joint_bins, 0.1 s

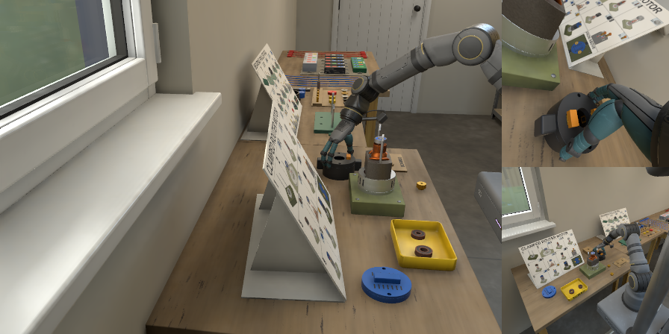R joints 28 43 -2 83 48 55 -104, 538 -146 44, 0 0 -100, 69 72 0, 81, tips 11 -14 102, 18 84 105, 4 84 105. Torso joints 574. Base. Camera 573 1120 575, 16 -90 -40, -99 -17 -1

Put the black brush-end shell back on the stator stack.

128 127 128 128 128 129 129 220 128 128 128 128 128 128 128 128 128 128 128 128 128
